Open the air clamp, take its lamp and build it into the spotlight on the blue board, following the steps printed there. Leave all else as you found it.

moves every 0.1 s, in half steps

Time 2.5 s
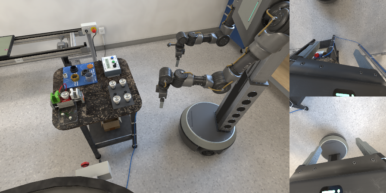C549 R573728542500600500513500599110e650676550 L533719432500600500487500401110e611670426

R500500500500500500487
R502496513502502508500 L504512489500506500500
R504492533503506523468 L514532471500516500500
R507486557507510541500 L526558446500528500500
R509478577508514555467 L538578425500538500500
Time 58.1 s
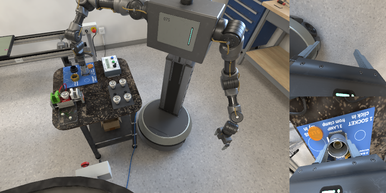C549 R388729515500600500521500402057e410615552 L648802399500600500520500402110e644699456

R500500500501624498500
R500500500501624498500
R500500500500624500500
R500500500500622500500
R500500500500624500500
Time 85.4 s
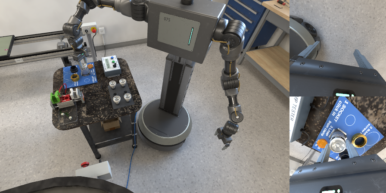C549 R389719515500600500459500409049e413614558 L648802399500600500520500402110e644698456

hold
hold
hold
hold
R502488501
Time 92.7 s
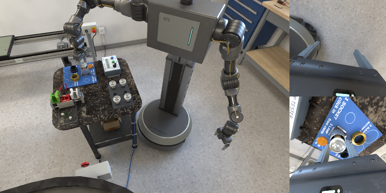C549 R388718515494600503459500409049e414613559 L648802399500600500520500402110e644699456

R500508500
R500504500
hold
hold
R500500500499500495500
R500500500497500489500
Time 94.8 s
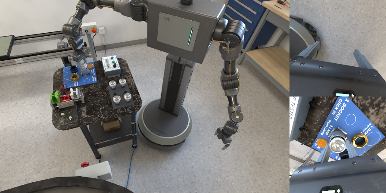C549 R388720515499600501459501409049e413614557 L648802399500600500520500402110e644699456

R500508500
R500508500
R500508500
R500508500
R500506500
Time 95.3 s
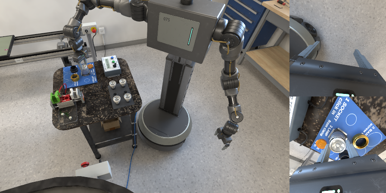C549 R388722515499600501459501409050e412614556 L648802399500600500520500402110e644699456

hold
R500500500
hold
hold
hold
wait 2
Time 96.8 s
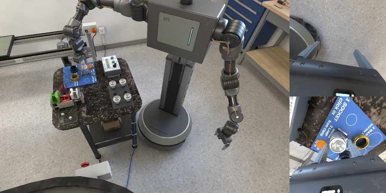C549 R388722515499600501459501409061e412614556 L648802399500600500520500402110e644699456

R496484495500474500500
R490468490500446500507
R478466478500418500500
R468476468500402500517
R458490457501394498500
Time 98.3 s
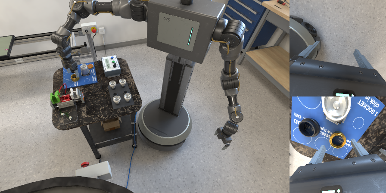C549 R372726498500600500583500445082e404618534 L648802399500600500520500402110e644698456

hold
hold
hold
R500524500
R502548501
R502560501
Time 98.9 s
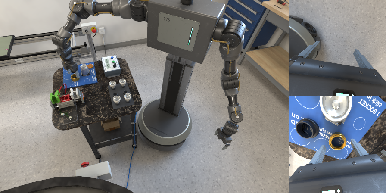C549 R372730498500600500583500445080e404620532 L648802399500600500520500402110e644698456

R500552500
R500530500
R500512500
hold
R500500500500500500460
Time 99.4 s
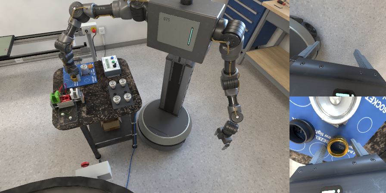C549 R372737498500600500583500445080e404624529 L648802399500600500520500402110e644698456

R500500500500500500460
R500500500500500500460
R500498500500500500460
R500498500500500500490
R500498500500500500490
R500500500500500500490
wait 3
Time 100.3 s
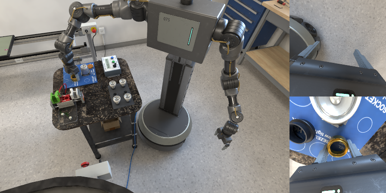C549 R372737498500600500583500445059e404624529 L648802399500600500520500402110e644698456

hold
R501474498
R501448498
R502420501
R504412505500496500500
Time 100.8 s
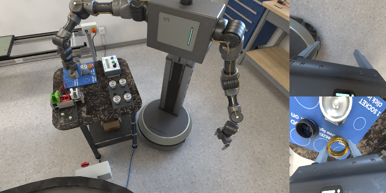C549 R372727498500600499583500445059e404619533 L648802399500600500520500402110e644698456

R514424512500484500500
R524446523500464500500
R534468533503436499500
R537480540503412499500
R542488543501400498500
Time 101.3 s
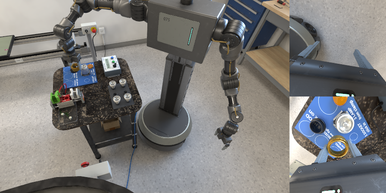C549 R379716505499600500599501489059e408614546 L648802399500600500520500402110e644698456

R544492544500396500500
R541496542500400500500
R535502536500408500500
R526510527501440498500
R521516519501474498500
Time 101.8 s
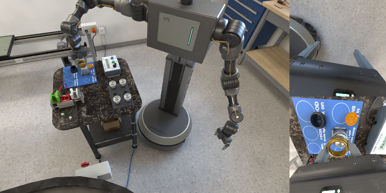C549 R387717514500600500583500555059e413613557 L648802399500600500520500402110e644698456

R514512512
hold
hold
hold
hold
R500506500
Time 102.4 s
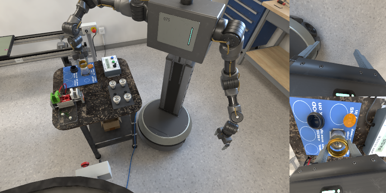C549 R388718515500600500583500556059e413613558 L648802399500600500520500402110e644698456

R500514500
R500518500
R500518500
R500516500
R500512500
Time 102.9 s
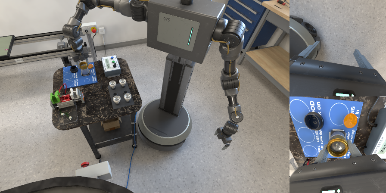C549 R388722515500600500583500555059e412613556 L648802399500600500520500402110e644698456

R500508500
hold
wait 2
R500500500
R500504500
R500506500499522502500
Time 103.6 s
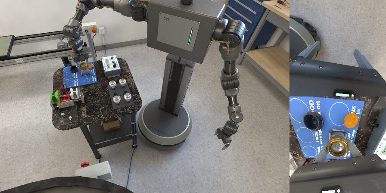C549 R388723515500600500583500555059e412614555 L648802399500600500520500402110e644698456

R500506500499562502500
R500504500500596500500
R500504500500610500500
R500504500500612500500
R500502500500612500500
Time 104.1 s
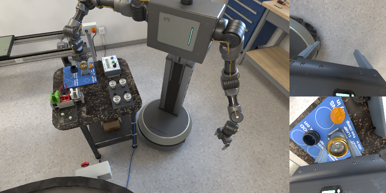C549 R388723515500600500600500497059e412614555 L648802399500600500520500402110e644698456

R500502500500614500500
R500502500499614502500
R500502500499612502500
R500502500500612500500
R500502500500612500500
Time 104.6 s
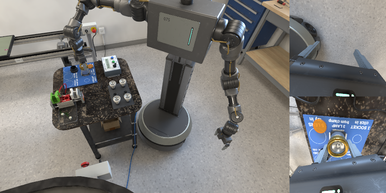C549 R388723515500600500548500412059e412614555 L648802399500600500520500402110e644698456

R500502500500614500500
R500502500500614500500
R500502500500614500500
R500502500500612500500
R500502500500612500500
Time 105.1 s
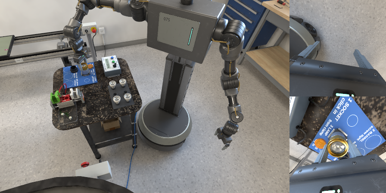C549 R388723515499600500457500410059e412613555 L648802399500600500520500402110e644698456

R500502500498612499500
R500502500498612499500
R500502500500612500500
R500502500500612500500
R500502500500614500500
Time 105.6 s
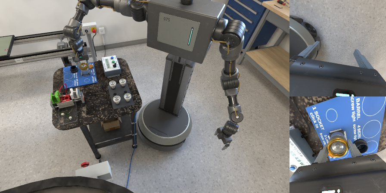C549 R388723515500600500402500482059e412613555 L648802399500600500520500402110e644698456

R498502499500612500500
R498502499500612500500
R500502500500612500500
R500502500500612500500
R500502500498610499500
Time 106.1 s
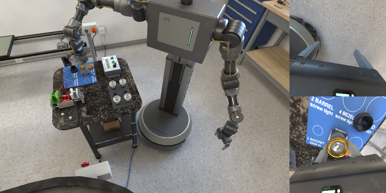C549 R388724515500600500422500562059e411613555 L648802399500600500520500402110e644698456

R500502500498612499500
R500502500500614500500
R500502500500608500500
R500502500500574500500
R500502500500534500500
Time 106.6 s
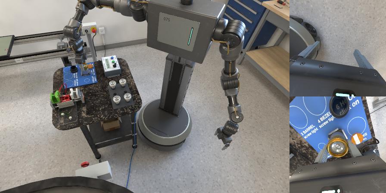C549 R388724515500600500506500600059e411613555 L648802399500600500520500402110e644698456

hold
hold
R500502500500500500514
R500502500500500500509
hold
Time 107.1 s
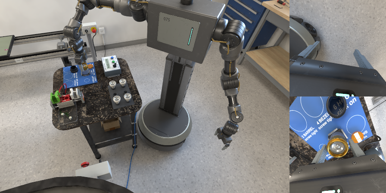C549 R388724515500600500510500600068e411613555 L648802399500600500520500402110e644698456

hold
R500500500500494500500
R500500500500458500500
R500500500500414500500
R500500500500386500500
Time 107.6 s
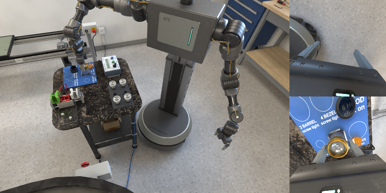C549 R388724515500600500483500599068e411613554 L648802399500600500520500402110e644698456

R500500500500378500500
R498498499500376500500
R500498500500376500500
R500500500500378500500
R500500500500376500500
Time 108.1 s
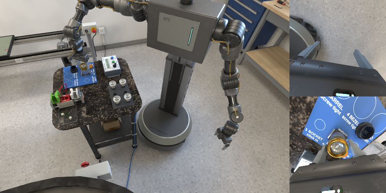C549 R388724515500600500404500527068e411613555 L648802399500600500520500402110e644698456

R500500500500376500500
R500500500500376500500
R500500500500378500500
R500500500500376500500
R500500500501376503500
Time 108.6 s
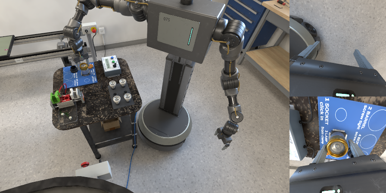C549 R388724515500600500421500438068e411613554 L648802399500600500520500402110e644698456

R500500500501376503500
R500500500500376500500
R500498500500378500500
R500500500500378500500
R500500500500378500500
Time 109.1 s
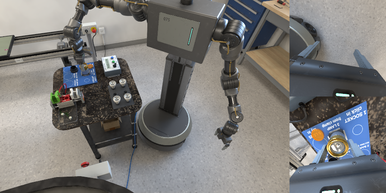C549 R388724515500600500524500403068e411613554 L648802399500600500520500402110e644698456

R500500500500378500500
R500500500499378502500
R500500500499376502500
R500500500500376500500
R500498500500376500500
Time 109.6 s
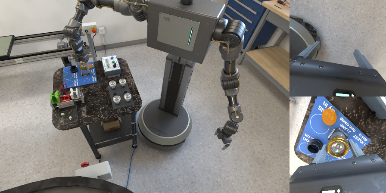C549 R388724515500600499596500471068e411613554 L648802399500600500520500402110e644698456

R500500500500376500500
R500500500500378500500
R500500500500382500460
R500500500500418500460
R500500500500468500460
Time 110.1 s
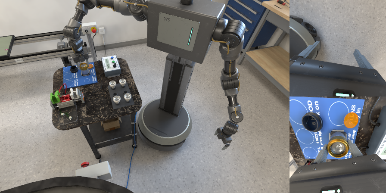C549 R388724515500600500584500555060e411613554 L648802399500600500520500402110e644698456

R500500500500534500460
R500500500500586500490
R500500500500616500490
R498500499501622498490
R498500499501624498500
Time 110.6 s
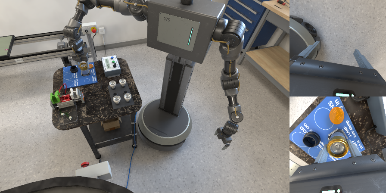C549 R388724515501600500598499482059e411613554 L648802399500600500520500402110e644698456

R498500499500624500500
R500500500500624500500
R498500499500624500500
R498500499500624500500
R498500499500624500500
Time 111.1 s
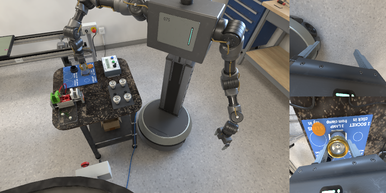C549 R388724515501600500544500410059e411613554 L648802399500600500520500402110e644698456

R498500499500624500500
R498500499500622500500
R498500499500622500500e502500504
R498500499499624502500
R497500501499624502500
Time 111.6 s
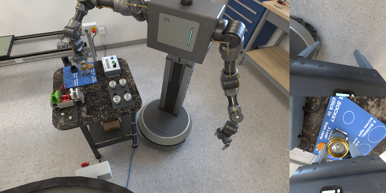C549 R388724515500600500436500423059e411613554 L648802399500600500520500402110e644699456

R497500501500624500500
R497500501498622499500
R497500501500624500500
R499500502500624500500
R499500502500622500500
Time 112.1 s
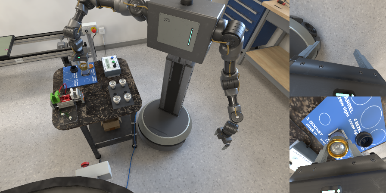C549 R388724515500600500401500515059e411613554 L648802399500600500520500402110e644699456

R499500502500622500500
R499500502500624500500
R500500500500624500500
R500500500500624500500
R500500500500624500500
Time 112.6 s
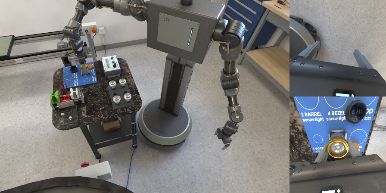C549 R388724515500600500463500593059e411613554 L648802399500600500520500402110e644699456

R500500500500618500500
R500500500500580500500
R500500500500538500500
hold
hold
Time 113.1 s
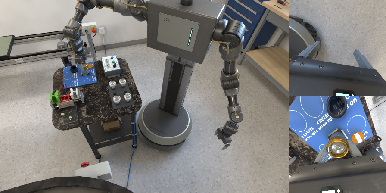C549 R388724515500600500509500600059e411613554 L648802399500600500520500402110e644699456

hold
R500498500500498500514
R500498500500498500509
hold
hold
R500500500500482500500
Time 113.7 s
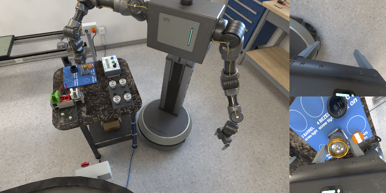C549 R388724515500600500508500600068e411613554 L648802399500600500520500402110e644699456

R500500500500442500500
R500502500500404500500
R500500500499388502500
R500500500499386502500
R500500500500386500500
